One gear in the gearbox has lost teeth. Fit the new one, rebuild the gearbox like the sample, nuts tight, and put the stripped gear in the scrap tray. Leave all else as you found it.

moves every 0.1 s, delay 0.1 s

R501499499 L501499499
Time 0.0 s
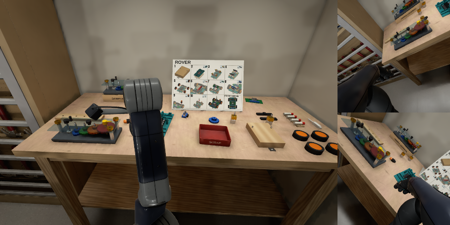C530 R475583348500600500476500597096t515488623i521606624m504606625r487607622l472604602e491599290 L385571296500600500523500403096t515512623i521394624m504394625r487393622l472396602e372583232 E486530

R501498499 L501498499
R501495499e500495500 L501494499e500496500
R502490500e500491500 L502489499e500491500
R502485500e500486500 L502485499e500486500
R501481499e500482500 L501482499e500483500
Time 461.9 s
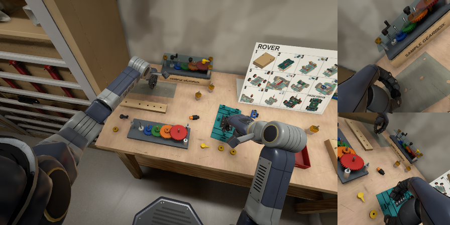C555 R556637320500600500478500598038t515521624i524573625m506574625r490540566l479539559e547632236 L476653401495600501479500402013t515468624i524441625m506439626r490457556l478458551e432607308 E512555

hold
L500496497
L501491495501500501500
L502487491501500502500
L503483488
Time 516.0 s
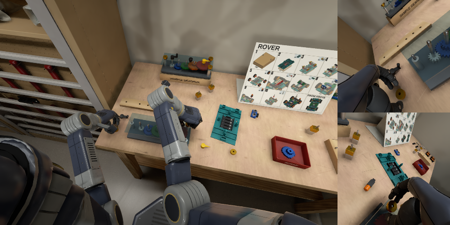C555 R520650341500600500599499514032t514523624i525570625m506570625r490542559l478541553e509612261 L433663344500600500478500402034t515477625i524429625m506428626r490460566l479461560e454632250 E512555

Rm500501501r500500504
R501500499500498500500r500500504l500500503
R501499499500489500500r500500502l500500502
R501499499500478500500r500500502
R501500498500465500500r500499502l500499502e516521475
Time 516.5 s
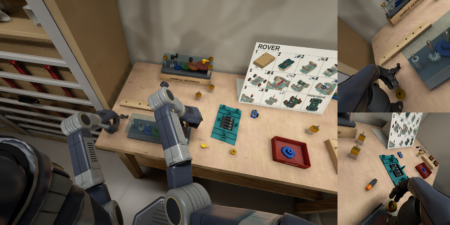C555 R520650341501600500595499531034t514522624i524571625m506571626r490541564l479540558e512615257 L433663343500600500478500402034t515477625i524429625m506428626r490460566l479461560e454632250 E512555

R501500498500454500500
R501500498500450500500
R501499499500449500500
R500499499500449500500
R500500499500450501500
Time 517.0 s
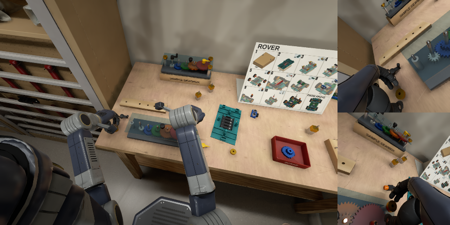C555 R520650341501600500531500595034t514522624i524571625m506571626r490540566l478539560e528627245 L433663344500600500478500402034t515477625i524429625m506428626r490460566l479461560e454632250 E512555

R501500499500450501500
R501499499500449500500
R501499499500449501500e500496519
R501500500500449501500
R500500500500449501500
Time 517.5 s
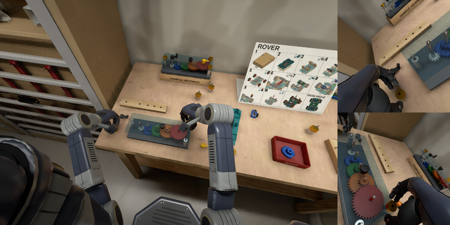C555 R519650341501600500438500579034t514522624i524571625m506571626r490540566l478539560e533627252 L433663344500600500478500402034t515477625i524429625m506428626r490460566l479461560e454632250 E512555

R501500500499449501500
R501499499499449500500
R501499499500451500500e504479543
R501499499500460501500
R501498499500472501500
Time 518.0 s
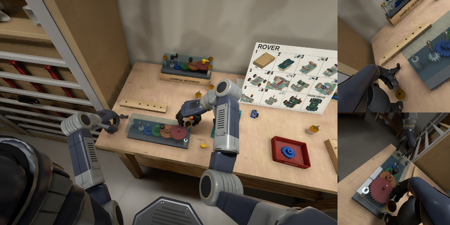C555 R519650341500600500400500499034t514522624i524571625m506571626r490540566l478539560e535618273 L433663343500600500478500402034t515477625i524429625m506428626r490460566l479461560e454632250 E512555

R501498499500485500500
R501499499
hold
hold
Rt501504500i500496500m500495500
Rt501505500i500495500
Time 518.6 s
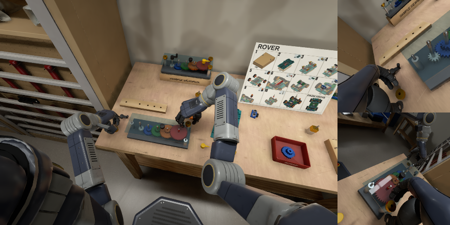C555 R520650341500600500401500486034t514522624i524571625m506571626r490540566l478539560e535616276 L433663343500600500478500402034t515477625i524429625m506428626r490460566l479461560e454632250 E512555

Ri500495500m500494500
Rt500504500i500495500m500495500
Rt500504500i500496500
hold
R500500499500501500500m500498499
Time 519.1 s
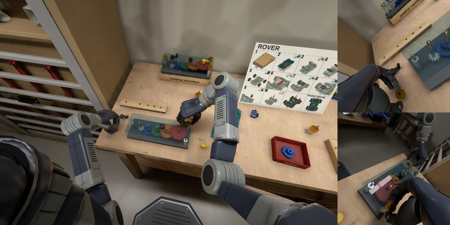C555 R519650341500600500401500486020t515528624i524564626m506563626r490540566l478539560e535616276 L433663343500600500478500402034t515477625i524429625m506428626r490460566l479461560e454632250 E512555

R500500499500509500500t501510497i499494498m500494497r500500498l501500498
R500499498500518500500t502518494i499490497m500491496r500500497
R500499498500528500500t502520493i498490496m500491496l501501497
R500499498500536500500t502513496i499493498m500495498r500500497l501500497
R500499498501540500500t503515496m500494498r500500497e493515466
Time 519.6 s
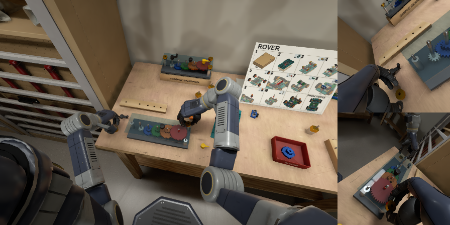C555 R519650341500600500402500520017t514530624i524562625m506561624r490540563l479539557e534622266 L433663343500600500478500402034t515477625i524429625m506428626r490460566l479461560e454632250 E512555

R500500499501541500500t504517495i499492498m500493497r500500497l500500498
R500500499500541500500t505519494i498491497m500492497r500500497l500500498
R500500498500541500500l500500498
R500500498500541500500r500501497l500501498
R499500499500541500500l500501498
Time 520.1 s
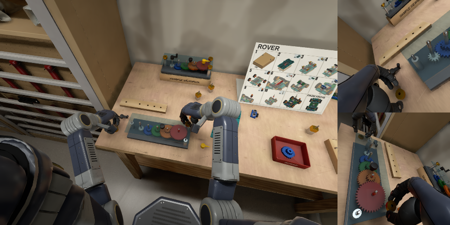C555 R520650341500600500445500584017t514530624i523563625m506561625r491540559l479539554e534628249 L433663344500600500478500402034t515477625i524429625m506428626r490460566l479461560e454632250 E512555

R499500499501541500500e495502484
R499500499501540500500
R499500499500540499500r499501499l500501499
R498500499500541499500
R498500500500541500500
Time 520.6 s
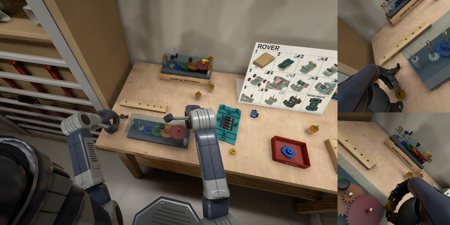C555 R520650342500600500520500598017t515530624i523563625m506560625r490541557l479541551e529628244 L433663344500600500478500402034t515477625i524429625m506428626r490460566l479461560e454632250 E512555

R498500500500541500500r500502499
R498500500500541500500
R499500500500541500500
R499500500500541499500
R499500500500540499500e473474526
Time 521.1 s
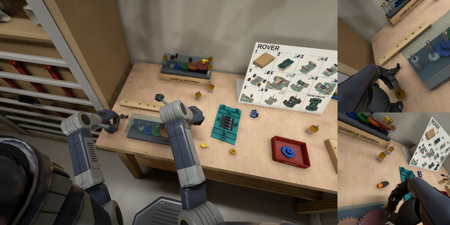C555 R520650341500600500583500555016t514530624i523562625m506560625r490543556l478541551e514619253 L433663344500600500478500402034t515477625i524429625m506428626r490460566l479461560e454632250 E512555

R499499501500532500500
R500499501500523500500t506519494l500501500
R500499500500512500500
hold
hold
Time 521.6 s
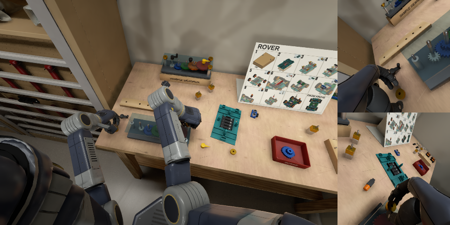C555 R520650341501600500599499514017t515530624i523563625m506561625r490543556l478542551e509612261 L433663344500600500478500402034t515477625i524429625m506428626r490460566l479461560e454632250 E512555

Rt504514496i499493498m499494497
Rt501505499i500498499m500498499
Rt500499500i500501500m500501500
Rt500498500i500502500m501502500
Rt500497500i500503500m500503500
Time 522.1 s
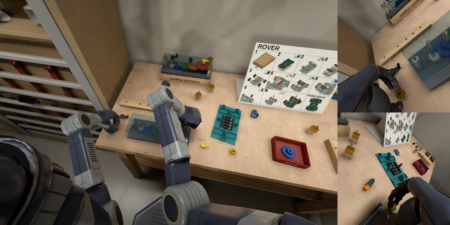C555 R520650341501600500599499514020t514528624i523564625m506562625r490543556l478542551e509612261 L433663344500600500478500402034t515477625i524429625m506428626r490460566l479461560e454632250 E512555

Rt500496500i500504500m500504500
Rt500494500i500506500m500509500r500498504l501498503
Rt501496500m500508500l500499503
Rm500505500r500498507l500499504
Rm500501500r500500504l500499502
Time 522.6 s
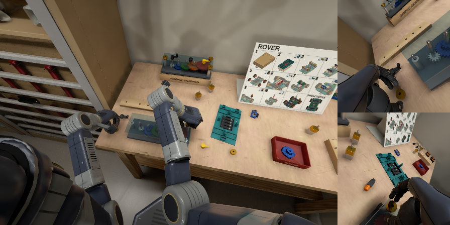C555 R520650341501600500599499514034t515522624i524571625m506572625r490541560l478541554e509612260 L433663344500600500478500402034t515477625i524429625m506428626r490460566l479461560e454632250 E512555

R501500499500499500500r500500504l501498504
R501500499500490500500r500500502
R501499499500478500500r500500502l501499503
R501499499500464500500r500500502l500500502
R501500499500454500500
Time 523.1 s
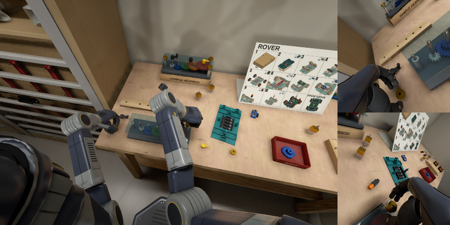C555 R520650341500600500589500546034t515522624i524571625m506572625r490541565l479539559e514618254 L434663343500600500478500402034t515477625i524429625m506428626r490460566l479461560e454632250 E512555

R501500498500450500500r500499501e530524473
R501499498500449501500
R500499499500449501500
R501500499500450500500
R501500499500450500500
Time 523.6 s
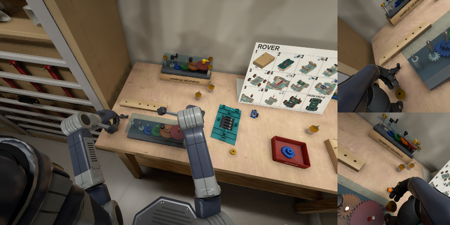C555 R520650341501600500512500599034t515522624i523571625m506572625r490540566l479539559e530628244 L433663344500600500478500402034t515477625i524429625m506428626r490460566l479461560e454632250 E512555

R501500499500449501500
R501500499500449501500
R501499500500449501500e496492529
R501499500500449501500
R500499499500449501500
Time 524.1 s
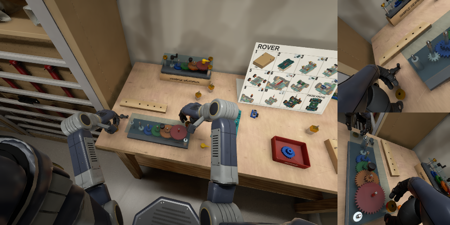C555 R519650341501600500424500565034t515522624i523571625m506572625r490540566l479539559e532626256 L433663344500600500478500402034t515477625i524429625m506428626r490460566l479461560e454632250 E512555

R501499499500449500500
R501499499500451500500
R501499499499460500500e504481535
R501498499499472500500
R501498499500485501500
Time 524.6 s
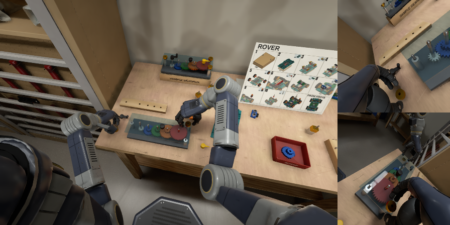C555 R519650341500600500401500490034t515522624i523571625m506572625r490540566l479539559e535617275 L433663343500600500478500402034t515477625i524429625m506428626r490460566l479461560e454632250 E512555

hold
R501500499500500500500
hold
R500500499t500503500i500497500m500496500
Rt500509500i500496500m500491500
Rt500504500i500496500m500496500
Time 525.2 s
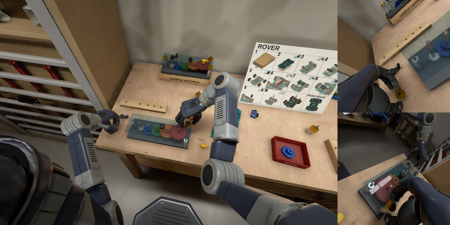C555 R519650341500600500401500486031t515524624i523570625m506570625r490540566l479539559e535616276 L433663343500600500478500402034t515477625i524429625m506428626r490460566l479461560e454632250 E512555

Rt500503500i500496500m500495500
Rt500498500i500496500m500497500
Ri500498500m500499500
Rt500505499i500498499m500499499r500500499
Rt501514497i499495499m500495498r500500497l500501498
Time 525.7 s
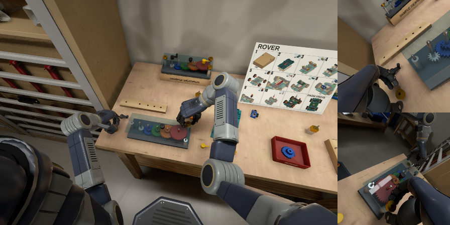C555 R519650341500600500401500486022t515527624i523564625m506564625r490540566l479539559e535616276 L433663343500600500478500402034t515477625i524429625m506428626r490460566l479461560e454632250 E512555

Rt502521494i499491498m499491497l501500497
Rt502520494i499491498r500500497l501501497
R500499499500501500500t502520494i499490497m499491497r500500497l501501498
R500499499500509500500r500500497l500500498
R500499499500518500500r500500497l500500498
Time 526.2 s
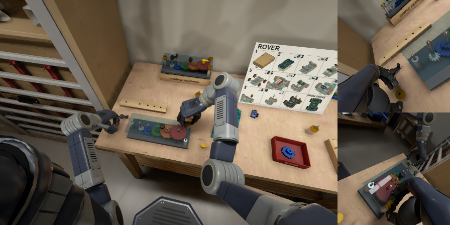C555 R520650341500600500400500492017t515530624i524563625m505561624r490540561l479540555e535617275 L433663343500600500478500402034t515477625i524429625m506428626r490460566l479461560e454632250 E512555

R500499498500528500500r500500497l500500498
R499499498501537500500
R499499499501540500500i498490497r500501498l500501498
R500500499500540500500e494513467
R499500499500541500500
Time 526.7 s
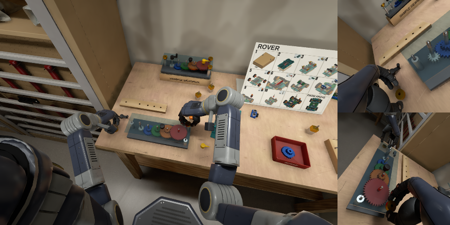C555 R520650341500600500417500556016t514530624i524563625m505561625r490541558l479541552e532625259 L433663344500600500478500402034t515477625i524429625m506428626r490460566l479461560e454632250 E512555

R499499499500541500500r499501499l500501499
R500500499500541500500
R499500499501541500500
R499500499501541500500t504519494m501493497r500501499l500500499
R499500500500540500500e490499490
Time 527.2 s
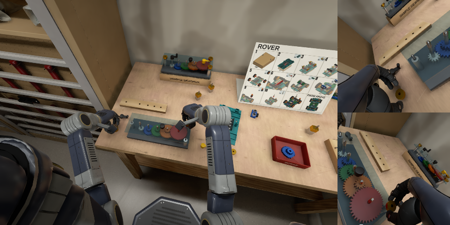C555 R520650342500600500481500598016t514530624i523562625m506561625r490542557l478542551e533629245 L433663344500600500478500402034t515477625i524429625m506428626r490460566l479461560e454632250 E512555

R499500500500540499500
R499500499500541499500
R499500500500541500500t504518494i499492497r500501500
R499500500500541500500
R498500500500541499500
